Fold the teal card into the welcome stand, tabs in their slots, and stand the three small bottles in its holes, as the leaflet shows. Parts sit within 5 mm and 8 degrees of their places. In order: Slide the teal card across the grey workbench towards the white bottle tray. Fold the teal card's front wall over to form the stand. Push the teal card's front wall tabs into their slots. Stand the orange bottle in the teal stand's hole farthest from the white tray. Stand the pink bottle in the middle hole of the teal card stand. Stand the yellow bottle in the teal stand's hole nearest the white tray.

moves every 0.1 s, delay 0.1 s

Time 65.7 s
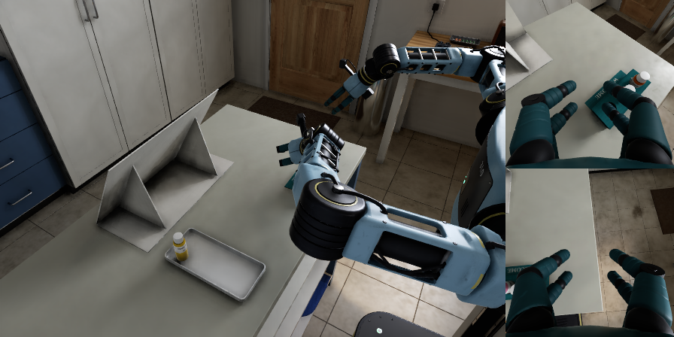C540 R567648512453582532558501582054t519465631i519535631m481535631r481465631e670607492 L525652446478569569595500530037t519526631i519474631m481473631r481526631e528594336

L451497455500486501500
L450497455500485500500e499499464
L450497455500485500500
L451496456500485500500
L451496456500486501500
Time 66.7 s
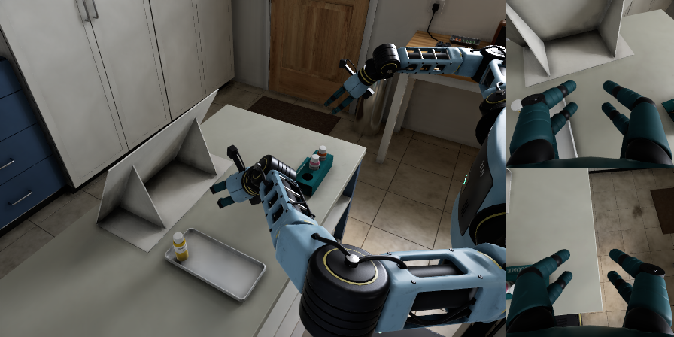C540 R568648512453582532558501581054t519465631i519535631m481535631r481465631e670607492 L481649408451568555574500567037t519526631i519474631m481473631r481526631e528594307

L458500462500489501500
L461502465500491501500
L463503467500492500500
L464503469500493500500e501503496
L469503473500494501500e501502497
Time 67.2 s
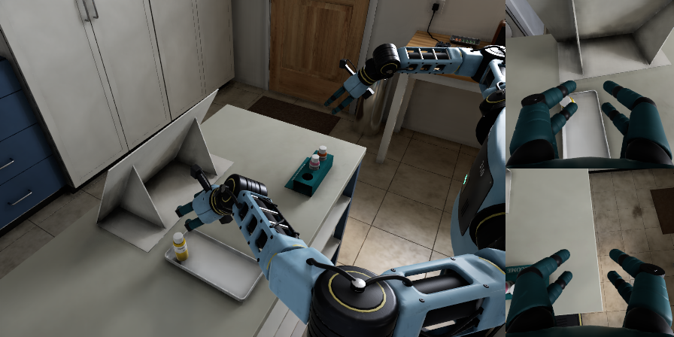C540 R568648512453582532558501581054t519465631i519535631m481535631r481465631e670607492 L463650392444568547564500577037t519526631i519474631m481473631r481526631e530596300

L476502479500495501500e501501498
L485501485
L493500492
hold
hold
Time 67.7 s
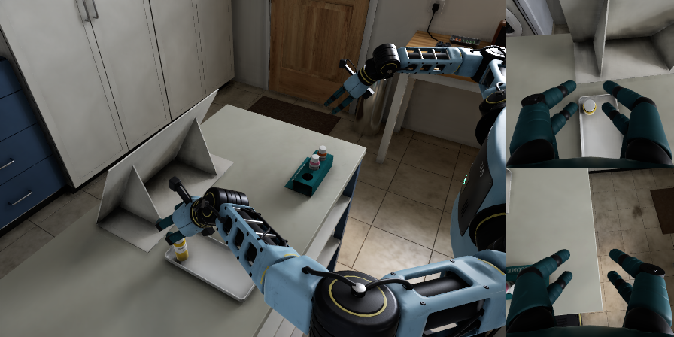C540 R568648512453582532558501581054t519465631i519535631m481535631r481465631e670607492 L454651385441568544560500580037t519526631i519474631m481473631r481526631e530597299

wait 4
L502500500
hold
hold
hold
L499506501
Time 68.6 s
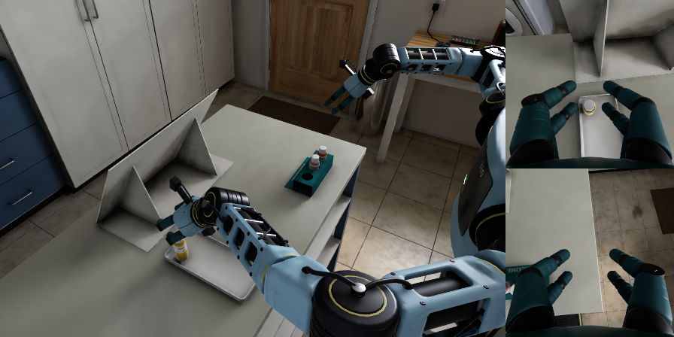C540 R568648512453582532558501581054t519465631i519535631m481535631r481465631e670607492 L455651385441568544560500580037t519526631i519474631m481473631r481526631e530597299

L497514502
L495521503
L495525504
L497522502
L499517501
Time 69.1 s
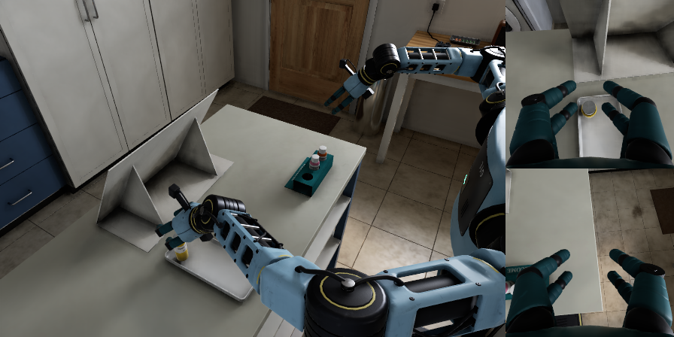C540 R568648512453582532558501581054t519465631i519535631m481535631r481465631e670607492 L453659387441568544560500580037t519526631i519474631m481473631r481526631e529600302

L501509500
L501504499
hold
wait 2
Lt500488500i500512500m500511500r500488500
Lm500512500
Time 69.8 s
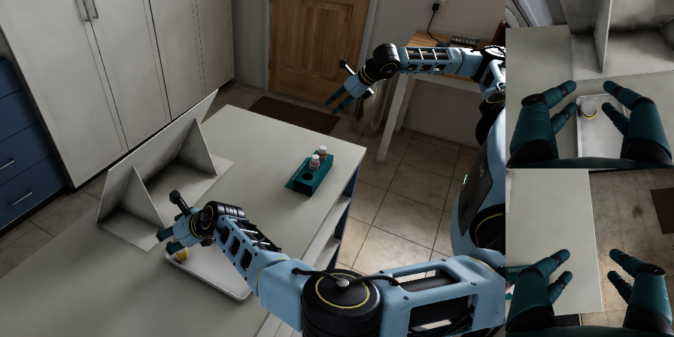C540 R568648512453582532558501581054t519465631i519535631m481535631r481465631e670607492 L452662387441568544560500580037t519526631i519474631m481473631r481526631e528602303

Lt500492500i500508500m500509500r500492500
Lt500494498i500511497m500511497r500489497
Lt500487494i500521490m500522490r500478490
Lt500482491i500528485m500530485r500470484
Lt500487494i500520489m500527487r500473486
